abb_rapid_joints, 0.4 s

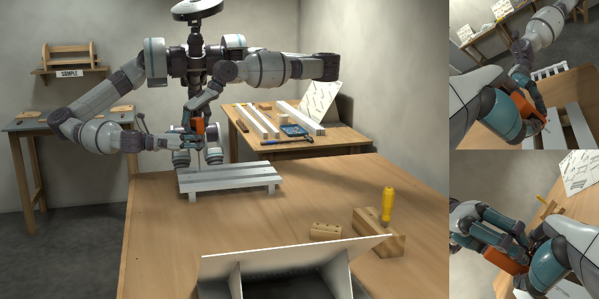R joints 55 59 -47 117 138 -35 7, 543 -55 1016, -47 88 -12, 88 47 -1, 36, tips 22 28 153, 31 84 155, 6 86 154. L joints 114 41 -87 124 86 -57 10, 544 -50 1046, -3 1 -100, -26 97 2, 32, tips 36 -32 152, 28 -88 155, 6 -80 153. Torso joints 455. Base. Camera 2153 -199 1496, -94 15 -31, 16 99 -3
T_ROB_R: MoveAbsJ [54.6,58.7,-46.6,117.4,138.0,-34.8,6.6], vmax, fine, tool0;
T_ROB_R: g_MoveTo 36.1;
T_ROB_R: Set_thumb [22.5,28.4,153.2];
T_ROB_R: Set_index [31.1,84.2,154.7];
T_ROB_R: Set_middle [6.3,85.7,154.4];
T_ROB_L: MoveAbsJ [114.3,41.1,-86.7,124.2,86.2,-56.7,9.9], vmax, fine, tool0;
T_ROB_L: g_MoveTo 31.9;
T_ROB_L: Set_thumb [36.5,-31.8,152.5];
T_ROB_L: Set_index [28.0,-88.4,155.0];
T_ROB_L: Set_middle [5.6,-80.0,152.7];
Set_torso [454.6];
Set_base [0.0,0.0,0.0];

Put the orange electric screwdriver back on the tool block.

T_ROB_R: MoveAbsJ [63.8,48.7,-54.8,113.8,132.0,-37.8,11.8], vmax, fine, tool0;
T_ROB_R: g_MoveTo 21.7;
T_ROB_R: Set_thumb [25.2,69.4,138.9];
T_ROB_R: Set_index [29.6,55.8,144.8];
T_ROB_R: Set_middle [6.6,70.7,149.4];
T_ROB_L: MoveAbsJ [115.1,52.8,-86.6,129.1,86.3,-57.1,11.4], vmax, fine, tool0;
T_ROB_L: g_MoveTo 17.0;
T_ROB_L: Set_thumb [29.4,-68.9,138.5];
T_ROB_L: Set_index [28.9,-58.2,145.3];
T_ROB_L: Set_middle [6.1,-70.2,148.8];
Set_torso [453.2];
Set_base [0.0,0.1,0.0];
